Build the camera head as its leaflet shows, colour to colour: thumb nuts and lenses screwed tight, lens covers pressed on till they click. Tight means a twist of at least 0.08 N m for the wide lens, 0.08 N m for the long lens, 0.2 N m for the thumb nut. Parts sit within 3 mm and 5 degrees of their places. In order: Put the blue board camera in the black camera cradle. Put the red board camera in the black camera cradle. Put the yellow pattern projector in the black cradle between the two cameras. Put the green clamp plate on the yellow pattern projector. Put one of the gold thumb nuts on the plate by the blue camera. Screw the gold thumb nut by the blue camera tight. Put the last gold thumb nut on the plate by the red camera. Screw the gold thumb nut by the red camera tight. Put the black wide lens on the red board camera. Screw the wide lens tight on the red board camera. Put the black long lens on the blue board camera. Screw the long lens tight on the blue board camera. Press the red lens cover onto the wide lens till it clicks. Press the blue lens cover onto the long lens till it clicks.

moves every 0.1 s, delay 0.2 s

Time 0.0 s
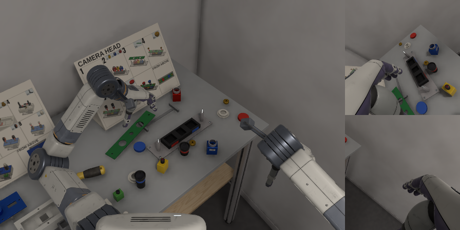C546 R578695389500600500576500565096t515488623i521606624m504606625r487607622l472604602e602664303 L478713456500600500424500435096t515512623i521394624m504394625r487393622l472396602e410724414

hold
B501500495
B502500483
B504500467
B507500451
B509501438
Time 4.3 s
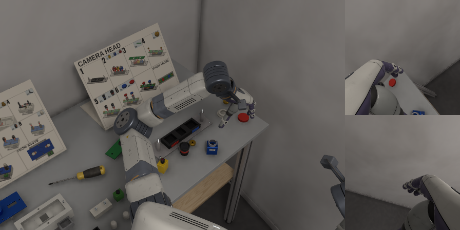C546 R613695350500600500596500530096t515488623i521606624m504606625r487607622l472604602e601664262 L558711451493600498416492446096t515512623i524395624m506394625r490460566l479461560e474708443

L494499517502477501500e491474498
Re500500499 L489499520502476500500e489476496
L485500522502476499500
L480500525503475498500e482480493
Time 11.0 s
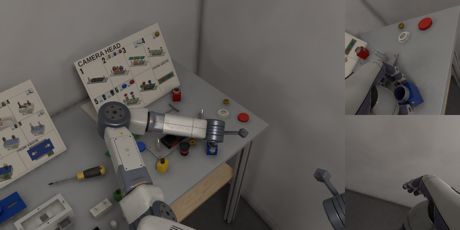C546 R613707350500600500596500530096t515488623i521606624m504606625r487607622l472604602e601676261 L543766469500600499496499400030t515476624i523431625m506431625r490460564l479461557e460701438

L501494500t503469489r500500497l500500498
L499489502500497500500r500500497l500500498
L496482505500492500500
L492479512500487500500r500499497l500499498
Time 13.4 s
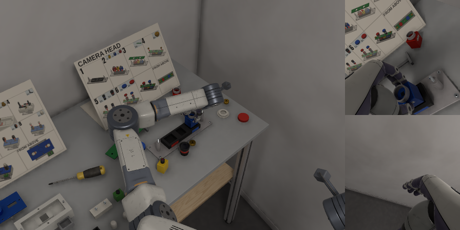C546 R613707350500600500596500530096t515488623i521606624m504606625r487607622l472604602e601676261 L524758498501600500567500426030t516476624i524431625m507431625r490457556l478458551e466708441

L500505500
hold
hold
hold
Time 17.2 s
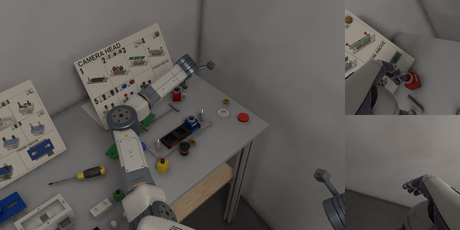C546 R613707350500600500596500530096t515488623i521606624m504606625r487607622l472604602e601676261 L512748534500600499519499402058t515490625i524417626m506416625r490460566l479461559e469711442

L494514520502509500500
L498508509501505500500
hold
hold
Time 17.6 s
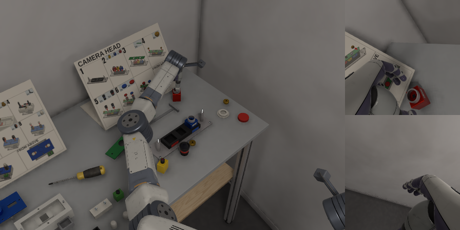C546 R613707350500600500596500530096t515488623i521606624m504606625r487607622l472604602e601676261 L509754543500600500505500400058t515490625i524417626m506416625r490460566l479461559e475716444

hold
L500509501500499500500
L501518502
L501524502
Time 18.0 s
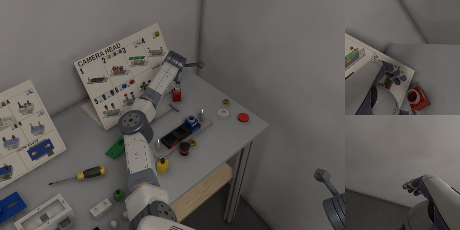C546 R613707350500600500596500530096t515488623i521606624m504606625r487607622l472604602e601676261 L510754543500600500505500400058t515490625i524417626m506416625r490460566l479461559e475716444

L501525501
L500522500
L500517500
L500509500
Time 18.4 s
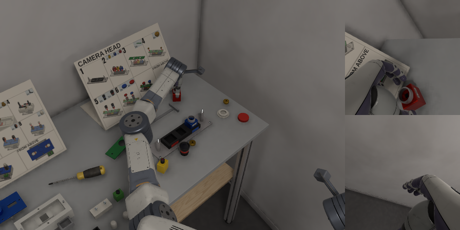C546 R613707350500600500596500530096t515488623i521606624m504606625r487607622l472604602e601676261 L510764544500600500505500400058t515490625i524417626m506416625r490460566l479461559e475718444

hold
L500500500
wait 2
Lt500496500i500505500m500505500
hold
Lt500496500i500505500m500505500
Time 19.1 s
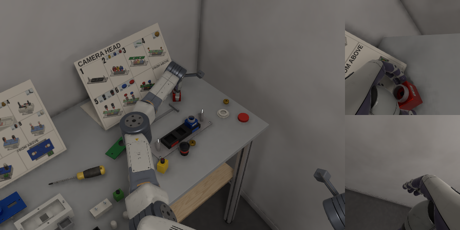C546 R613707350500600500596500530096t515488623i521606624m504606625r487607622l472604602e601676261 L510766544500600500505500400058t515490625i524417626m506417625r490460566l479461559e475718444

Lt500496500i500505500m500505500
Lt500496500i500506500m500505500
Lt500496500i500506500m500505500
Lt500495500i500506500m500505500
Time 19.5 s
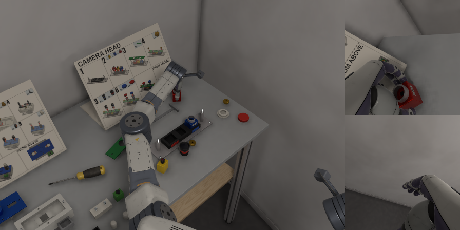C546 R613707350500600500596500530096t515488623i521606624m504606625r487607622l472604602e601676261 L510766544500600500505500400046t515485625i524424626m506424625r490460566l479461559e475718444

Lt500495500i500506500m500505500
Lt499499500i500501500m500505500
Lt500493499i499504499m500503499
Lt501481496i499509498m500507497r500499498l500499498
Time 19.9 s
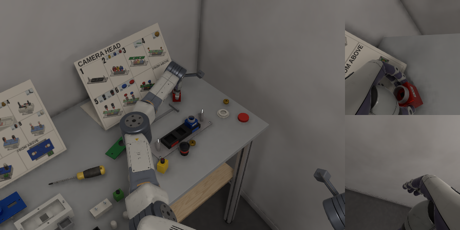C546 R613707350500600500596500530096t515488623i521606624m504606625r487607622l472604602e601676261 L510766544500600500505500400038t515482625i524429626m506429626r490460566l479461559e475718444

Lt503469491i498515496m500512495r500500497l501500497
Lt503468490i498516496m499514495r500500497l501499497
L500499500t503467489i498518495m499516494r500500497l501499497
L500497500t503468490r500500497
L500495500r500500497l500500498
L500489497500501500500r500500497l500500498
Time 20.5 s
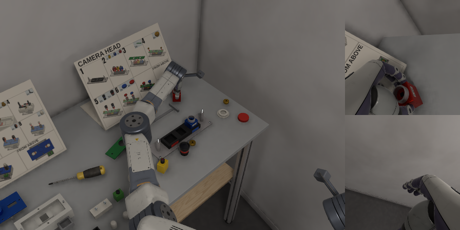C546 R613707350500600500596500530096t515488623i521606624m504606625r487607622l472604602e601676261 L510766544500600500505500400034t515479624i524430626m506430625r490460562l479460556e475718444

L499482492500504500500
L498479482501509501500r500499497l500499498
L497482467501515500500e458450484
L495488455500518500500e455446477
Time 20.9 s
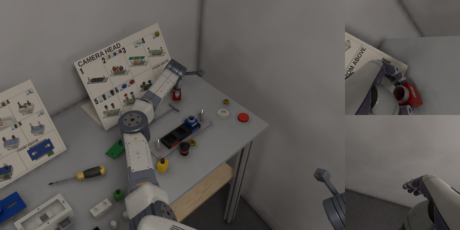C546 R613708350500600500596500530096t515488623i521606624m504606625r487607622l472604602e601676261 L510762542500600500502500400034t515479625i524431626m506430625r490460559l479460553e470712443

L493493450499518499500r499499499l500499499
L494495450498518500500
L495497451498518500500
L496497452499519500500r500498499
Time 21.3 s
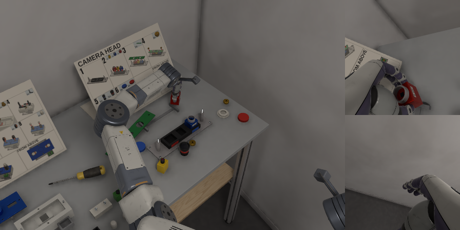C546 R613707350500600500596500530096t515488623i521606624m504606625r487607622l472604602e601676261 L508757522500600501475501403034t515479625i524431626m506430625r490458556l478458551e453693433

L496497451499519499500
L495497451499519499500
L495498451500519500500
L496499452500519500500
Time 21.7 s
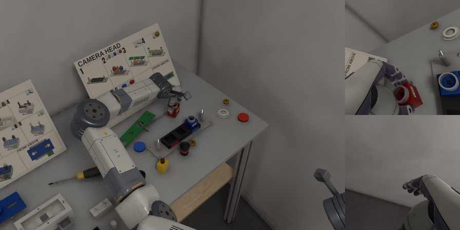C546 R613707350500600500596500530096t515488623i521606624m504606625r487607622l472604602e601676261 L506756505500600500454500411034t515479625i524431626m506430625r490457556l478458551e441686422

L496500453499518500500
L497501459499516500500
L497504467499514500500
L499504479500510500500
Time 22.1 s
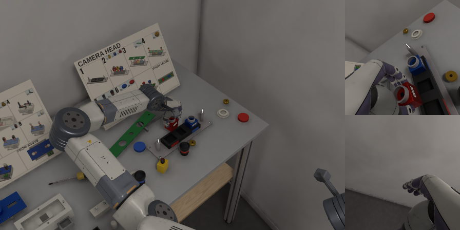C546 R613707350500600500596500530096t515488623i521606624m504606625r487607622l472604602e601676261 L504756486500600500434500425034t515479625i524431626m506430625r490457556l478458551e431685411

L499503491
hold
hold
L500499500
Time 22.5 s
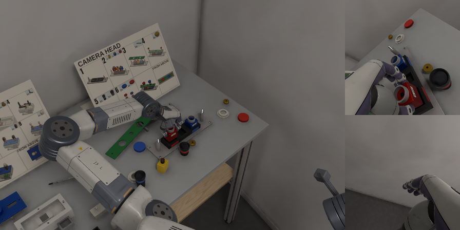C546 R613707350500600500596500530096t515488623i521606624m504606625r487607622l472604602e601676261 L503757479500600501426500433034t515479625i524431626m506430625r490457556l478458551e428687408

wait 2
L501501501498499499500
L501504502498498499500
L501505501498498499500
L500505500
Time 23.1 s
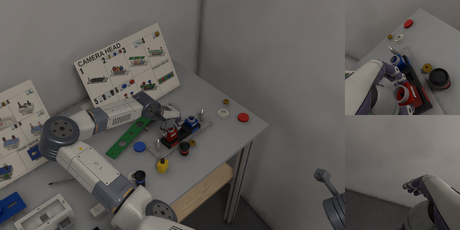C546 R613707350500600500596500530096t515488623i521606624m504606625r487607622l472604602e601676261 L503757479500600499427500432034t515479625i524431626m506430625r490457556l478458551e428687409

L500504500
L500504500
L500503500
hold
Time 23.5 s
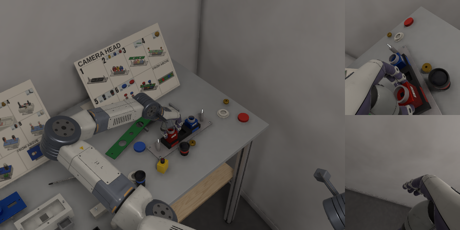C546 R613707350500600500596500530096t515488623i521606624m504606625r487607622l472604602e601676261 L504760479501600498427499431034t515479625i524431626m506430625r490457556l478458551e429688410

hold
hold
L501500499
L501500499500499500500t504468490m500515495
L501500500
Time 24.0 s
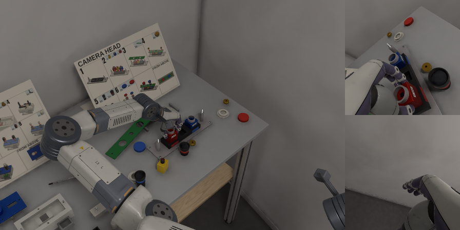C546 R613707350500600500596500530096t515488623i521606624m504606625r487607622l472604602e601676261 L504760479501600498428499431034t515479625i524431626m506430625r490457556l478458551e429688410

L501501501
L500501501500501500500
L500501500500502500500
L499501500500502500500
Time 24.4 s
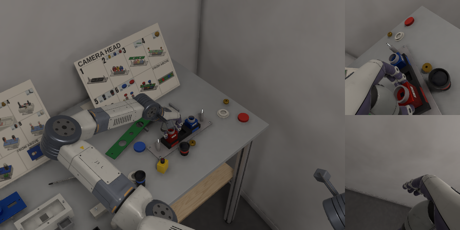C546 R613707350500600500596500530096t515488623i521606624m504606625r487607622l472604602e601676261 L504760479501600498428500431034t515479625i524431626m507430625r490457556l478458551e429687410

hold
L499501499
L500500499500498500500
L500499498500497500500
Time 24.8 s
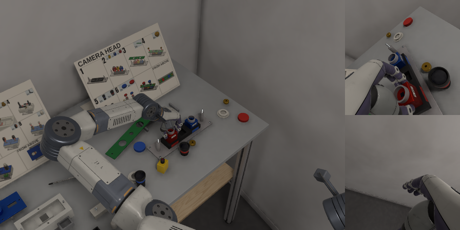C546 R613707350500600500596500530096t515488623i521606624m504606625r487607622l472604602e601676261 L503760479501600498427500432034t516479625i524431626m507430625r490457556l478458551e428688410

L501499499
L501499499500500500500t505468490
L501500500500501500500
L500500500
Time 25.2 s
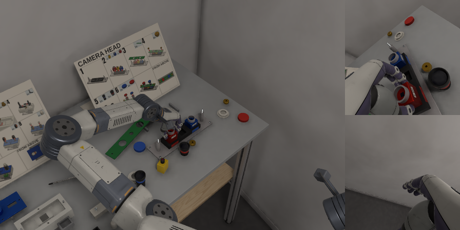C546 R613707350500600500596500530096t515488623i521606624m504606625r487607622l472604602e601676262 L504760479501600498428500430034t515479625i524431626m507430625r490457556l478458551e429687410

hold
hold
L500501500498500500500
L499503500498501499500
L499506500498501499500
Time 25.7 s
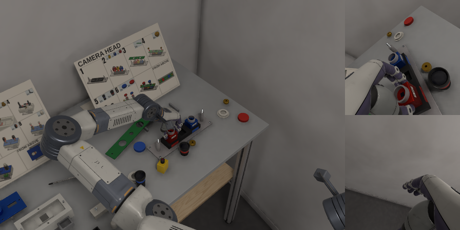C546 R613707350500600500596500530096t515488623i521606624m504606625r487607622l472604602e601676262 L504760479501600498428499431034t516479625i524431626m507430625r490457556l478458551e429688410

L500506500
L500506500
L500506499
hold
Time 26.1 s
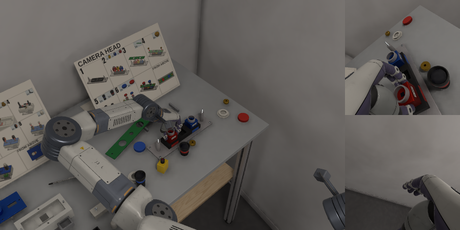C546 R613707350500600500596500530096t515488623i521606624m504606625r487607622l472604602e601676261 L503762480502600496427499432034t516479625i524431626m507430625r490457556l478458551e429689411

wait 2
Lt502483496i498509498m499508498
Lt499500500i500501500m500501500
Lt500502500i500498500m500498500
Lt500504500i500496500m500496500
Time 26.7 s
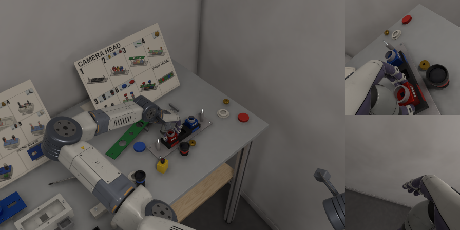C546 R613707350500600500596500530096t515488623i521606624m504606625r487607622l472604602e601676261 L504764479502600496427499432037t515481625i524430626m507429625r490457556l478458551e429690411

Lt501507500i500491500m500492500r500501502l500501501
Lt500505500m500492500r500504504l500500503
Lt500502500i500496500m500496500r500501505l500501504
Lt499499500r500501503
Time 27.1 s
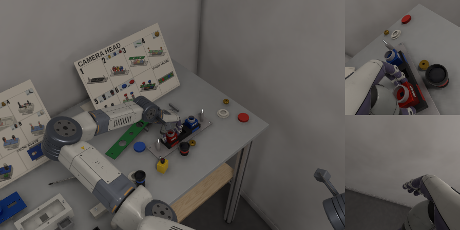C546 R613707350500600500596500530096t515488623i521606624m504606625r487607622l472604602e601676261 L503764479502600496427499432050t516487625i524422626m507422626r490458558l478459552e429689411

Lt499498500r500499504l501502505
L500499501m500501500l501502503
L500493500500502500500r500499503l501501503
L500483500500506500500r500500502
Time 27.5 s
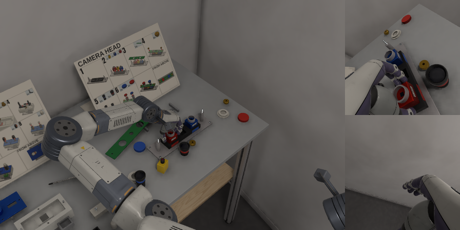C546 R613707350500600500596500530096t515488623i521606624m504606625r487607622l472604602e601676261 L503764479502600496427499432049t515485625i524421626m507421625r490459563l479461558e429689411

L499475497501511500500l500500501
L498472492501515500500r500501501l500500501
L497475485501518500500r500501501
L495481478501519500500
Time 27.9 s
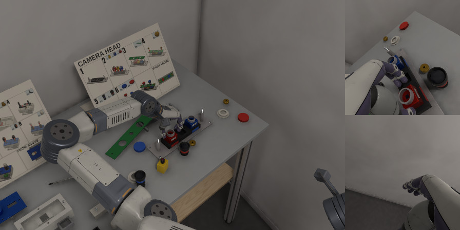C546 R613707350500600500596500530096t515488623i521606624m504606625r487607622l472604602e601676261 L503755478501600497419499442049t515485625i524421626m507422625r490459565l479461559e426692409

L494487473500519501500
L493491470500518501500
L494495469500519500500
L493497469501519500500
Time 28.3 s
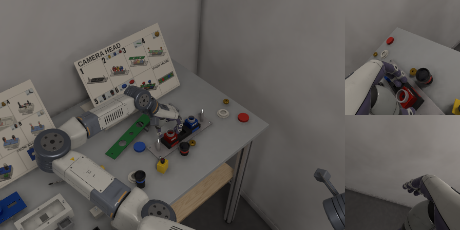C546 R613707350500600500596500530096t515488623i521606624m504606625r487607622l472604602e601676261 L501749468500600498406499465049t515485625i524421626m507422625r490460566l479461560e421697404

L493499469500519500500
L493500469500518500500
L494501470500518500500
L494501472500517500500
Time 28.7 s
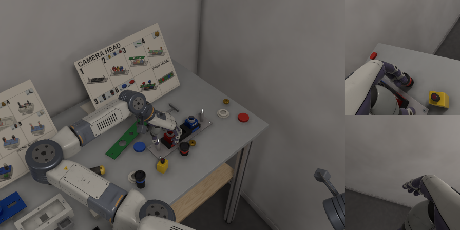C546 R613707350500600500596500530096t515488623i521606624m504606625r487607622l472604602e601676261 L498748456500600499400500490049t515485625i524421626m507422625r490460566l479461560e417702398

L496501480500512500500
hold
hold
L500500500
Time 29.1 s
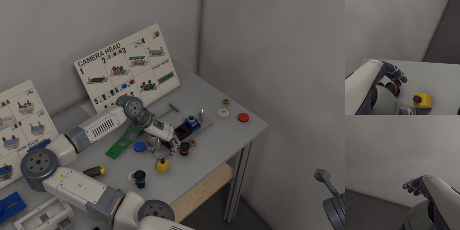C546 R613707350500600500596500530096t515488623i521606624m504606625r487607622l472604602e601676261 L496749447500600500400500507049t515485625i524421626m507422625r490460566l479461560e415704395

hold
L500502500t500495500i499506500m500505500
L500509500500501500500
L499517500t500495500m500505500
L499522500t501493499i500505499m500504499l500500499
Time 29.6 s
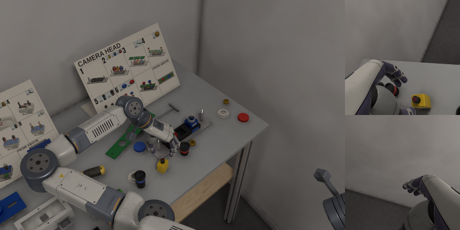C546 R613707350500600500596500530096t515488623i521606624m504606625r487607622l472604602e601676261 L496749447500600500400500507043t515483625i524424626m507424626r490460566l479461560e415705395

L499523501t500499500i500501500m500501500l501500500
L500521500
L500517500t500502500i500499500
L500509500
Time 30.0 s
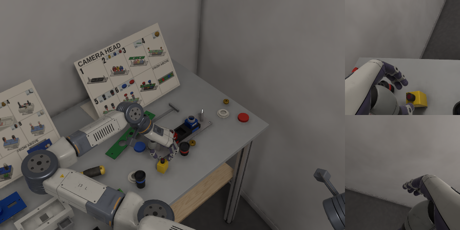C546 R613707350500600500596500530096t515488623i521606624m504606625r487607622l472604602e601676261 L496758447500600500400500508034t515478624i523429626m507428625r490460566l479461559e415707395

hold
L500500500
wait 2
Lt500495500i500505500m500505500
hold
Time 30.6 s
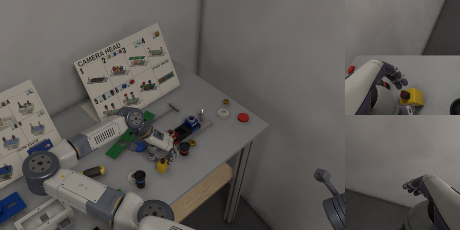C546 R613707350500600500596500530096t515488623i521606624m504606625r487607622l472604602e601676261 L496761447500600500400500508036t515479624i523428625m507428625r490460566l479461560e415708395

Lt500495500i500505500m500505500
Lt500496500i500505500m500506500
Lt500496500i500505500m500505500
Lt500496500i500505500m500506500
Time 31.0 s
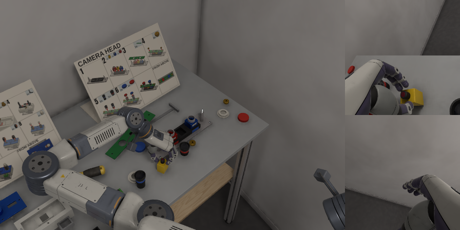C546 R613707350500600500596500530096t515488623i521606624m504606625r487607622l472604602e601676261 L496761447500600500400500508024t515473624i523434625m507434626r490460566l479461560e415708395

Lt500496500i500505500m500506500
Lt499496500i500505500m500506500
Lt499496500i500505500m500506500
Lt500498500i500506500m500501500
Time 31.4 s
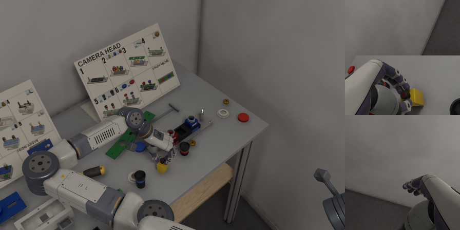C546 R613707350500600500596500530096t515488623i521606624m504606625r487607622l472604602e601676261 L496761447500600500400500508013t515469624i523441626m507441626r490460566l479461560e415708395

Lt500501500i500506500
L500500500
L500498500t501490497i499503498m499507497l500500499
L500495500t502482495i499505497m499509496r500500497l500500497
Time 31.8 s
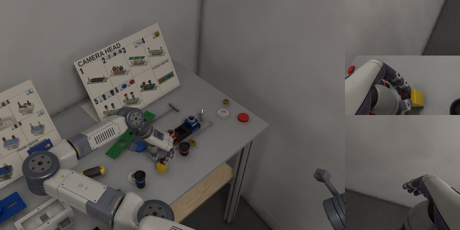C546 R613707350500600500596500530096t515488623i521606624m504606625r487607622l472604602e601676261 L496761447500600500400500508011t515470625i524446626m507442626r490460566l479461560e415708395

L500488501500498500500t501483495i499504498
L501479502500493500500t501484495i499505498m500509496r500500497l501500497
L503474506500488500500r500500497l501500497
L506473513500484500500i498506498
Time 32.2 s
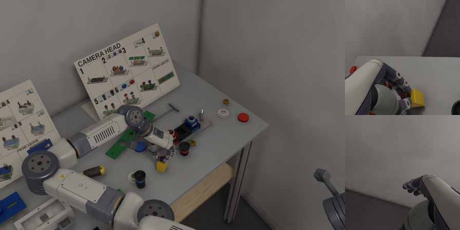C546 R613707350500600500596500530096t515488623i521606624m504606625r487607622l472604602e601676261 L496757448500600500400500504007t516466624i524446625m506443626r490460563l479461557e415706395

L509475520500482500500t501484495r500500497l500500498
L511479525500481500500m499510495r500500497l500500498
L512483527500481499500t501483494i499506497
L512485528500481499500t501482494i499507497m499511495r500499498l500499498
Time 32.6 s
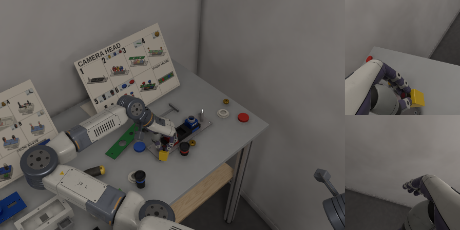C546 R613707350500600500596500530096t515488623i521606624m504606625r487607622l472604602e601676262 L499747455499600500402499481007t516467624i523446625m507443626r490460559l479461554e417699397

L512487529501481500500t501481493i498507497e513477513
L513489530501481500500t501480493m498512494e516474514
L513491530500481500500t501479492i498508497m498513494r499499499l500499499e517476515
L513493530500481500500
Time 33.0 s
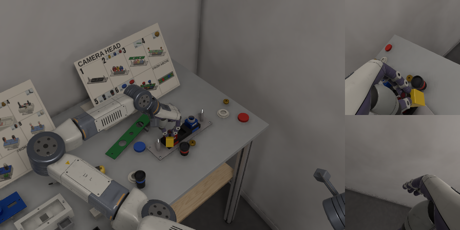C546 R613707350500600500596500530096t515488623i521606624m504606625r487607622l472604602e601676262 L504741466500600500410500456007t516466624i523446625m507443626r491459557l479460552e422690402

L513495531501481500500r499499499
L513498531501481500500r500498499l500499500
L514502531501481500500
L513508529500481500500
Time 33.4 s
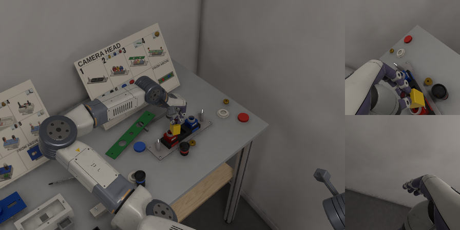C546 R613707350500600500596500530096t515488623i521606624m504606625r487607622l472604602e601676262 L510739479500600500425500434005t516465624i524447625m505443626r490458556l478459551e430682409

L510516523500481500500
L505525513501481500500
L502527505501483500500
L500523500501487500500
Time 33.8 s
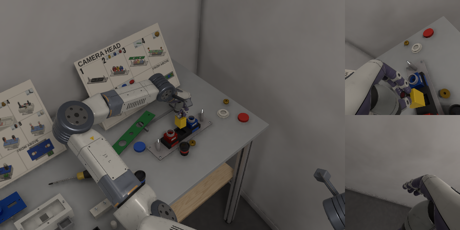C546 R613707350500600500596500530096t515488623i521606624m504606625r487607622l472604602e601676262 L514745488500600499445499416005t516465624i524447625m505443626r490457556l478458551e440676415

L500515499500492500500t500481493m500514493
L499507499500496500500
hold
hold
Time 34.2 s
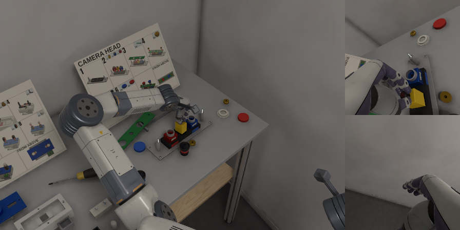C546 R613707350500600500596500530096t515488623i521606624m504606625r487607622l472604602e601676261 L514752488500600500457500410005t516465624i524447625m506443626r490457556l478458551e444673417

L500500500
hold
L501501501502503500500
L501502500503505501500
L501502500503507501500
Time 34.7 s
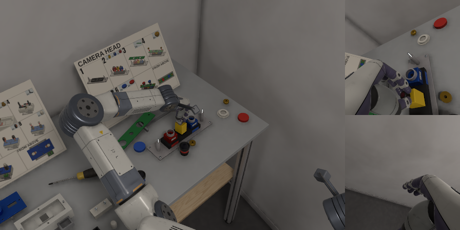C546 R613707350500600500596500530096t515488623i521606624m504606625r487607622l472604602e601676261 L514752488500600501456501410005t516465624i524447625m506443626r490457556l478458551e444673417

L501502500503506501500
L501503501502504500500
L501504500
L500505500
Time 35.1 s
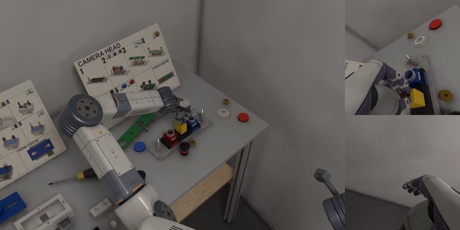C546 R613707350500600500596500530096t515488623i521606624m504606625r487607622l472604602e601676261 L514753489499600505449503414005t516465624i524447625m506443626r490457556l478458551e443674417

L500505500
Lt499481493m500515492
hold
Li498507497m499514493
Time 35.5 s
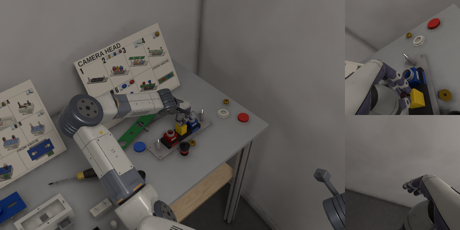C546 R613707350500600500596500530096t515488623i521606624m504606625r487607622l472604602e601676261 L514755489499600505448504414005t516465624i524447625m507443626r490457556l478458551e443674417

hold
Lt498486496i498503499m497511495
L500501500m498512494
L499503500499499500500
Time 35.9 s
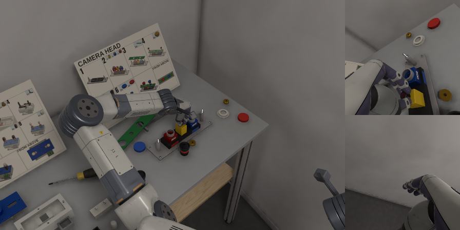C546 R613707350500600500596500530096t515488623i521606624m504606625r487607622l472604602e601676261 L514755489499600505449504414006t515466624i524448625m507442626r490457556l478458551e443674417

L499505500499498500500
L500505500
L500505500
L500505500
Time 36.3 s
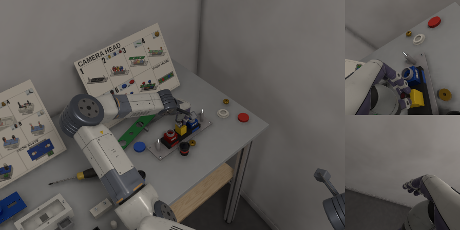C546 R613707350500600500596500530096t515488623i521606624m504606625r487607622l472604602e601676261 L514757489499600504450503413007t515467625i523447625m507443626r490457556l478458551e444675418

L500504500
hold
L500501500
hold
